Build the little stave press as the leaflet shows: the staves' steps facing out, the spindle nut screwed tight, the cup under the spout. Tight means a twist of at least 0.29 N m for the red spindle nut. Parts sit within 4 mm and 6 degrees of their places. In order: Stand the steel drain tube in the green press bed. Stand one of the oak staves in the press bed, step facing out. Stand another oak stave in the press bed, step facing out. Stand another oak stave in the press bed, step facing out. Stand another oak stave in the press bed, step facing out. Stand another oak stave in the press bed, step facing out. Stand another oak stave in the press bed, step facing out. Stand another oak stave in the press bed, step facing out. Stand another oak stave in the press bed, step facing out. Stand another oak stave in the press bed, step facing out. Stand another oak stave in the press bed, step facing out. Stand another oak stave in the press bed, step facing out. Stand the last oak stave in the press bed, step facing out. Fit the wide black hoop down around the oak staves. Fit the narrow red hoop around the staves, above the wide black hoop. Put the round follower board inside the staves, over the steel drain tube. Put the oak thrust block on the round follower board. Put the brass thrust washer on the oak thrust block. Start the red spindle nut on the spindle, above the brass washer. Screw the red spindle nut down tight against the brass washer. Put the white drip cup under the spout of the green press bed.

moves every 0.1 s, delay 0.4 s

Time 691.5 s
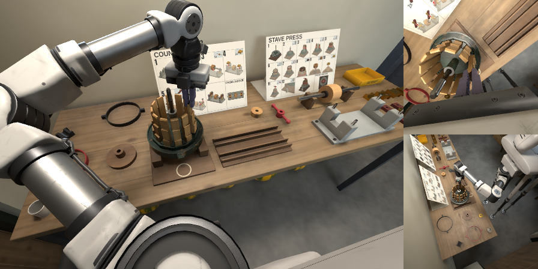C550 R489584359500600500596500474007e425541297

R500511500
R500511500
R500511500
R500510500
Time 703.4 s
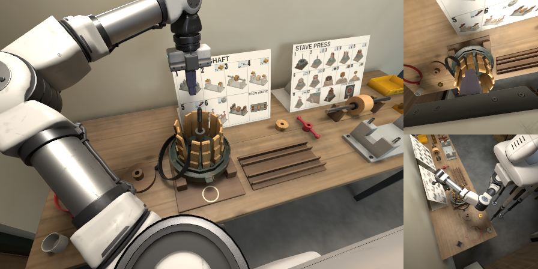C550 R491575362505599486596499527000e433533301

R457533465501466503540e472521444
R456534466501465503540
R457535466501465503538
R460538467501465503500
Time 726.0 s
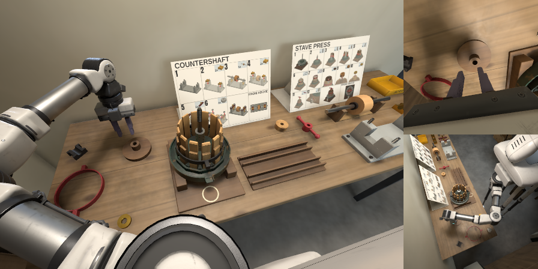C550 R429617355505598482597500526032e410559277

R451519471503500501500
R463519478
R477516486
R489510493
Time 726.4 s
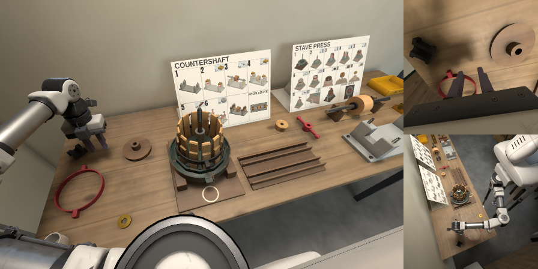C550 R403624341503599488596500527032e406563261

hold
R500500500501500501500
hold
hold
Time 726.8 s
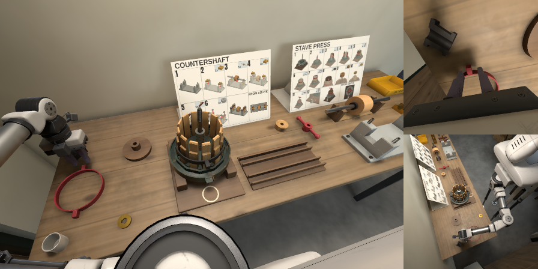C550 R390631333503599490596500527032e405567251

R500508499
R501516498
R501519498
R500516499
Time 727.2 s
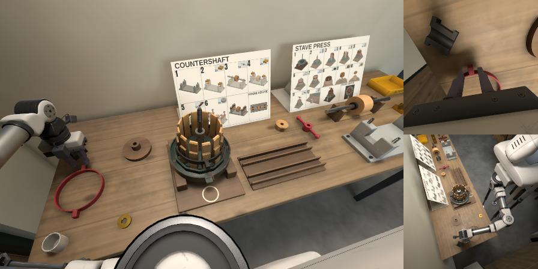C550 R389632333502600490596501527032e405568250

R500510500
R500504500
hold
R500500500500500499468
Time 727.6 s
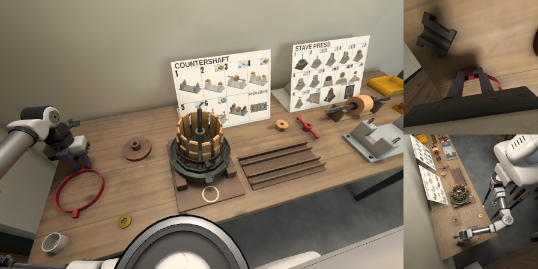C550 R389637332502600490596501527032e404570250

hold
R500500500500500500500
hold
hold
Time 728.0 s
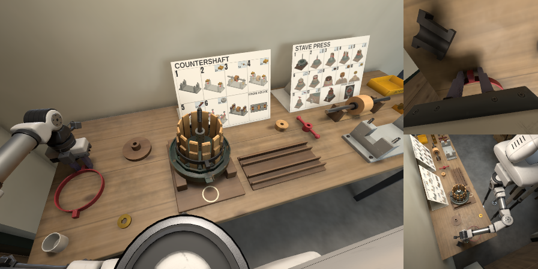C550 R389639332502600490596501527032e404571250

hold
hold
hold
hold
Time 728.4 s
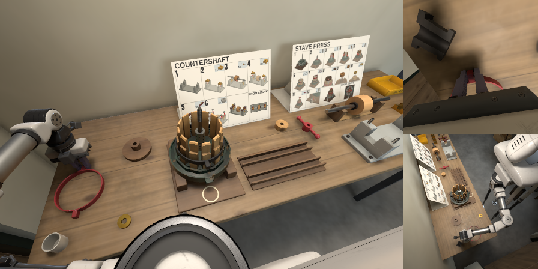C550 R389640332502600490596500527018e404571250

hold
R500492500496500499500
R502484500491500498500
R508474500487501497500
R514467501485501496500
R522460503483500495500e508467535
R529455505482500495500e513456540
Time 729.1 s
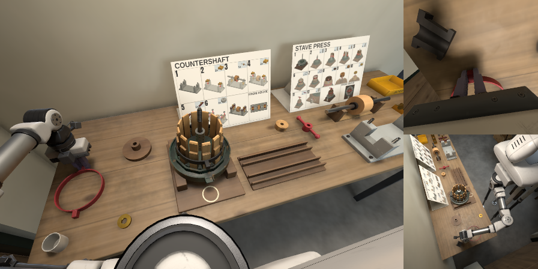C550 R389639332503599489596500527014e404571251

R534452506483500496500e517453538
R537451507485500496500e519459534
R538453508488500497500e517469527
R540456509491501498500e515477521
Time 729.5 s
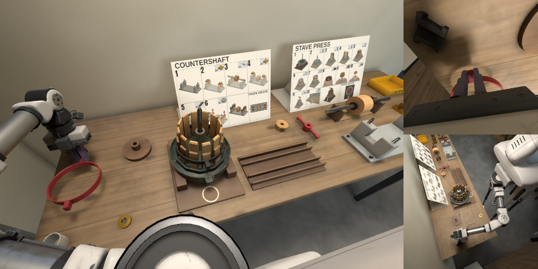C550 R394626333508595470596500526014e406562262

R542459510495501498500e513480516
R543460511497500499500e514480514
R543460511e516476514
R544462512498500499500e520473515
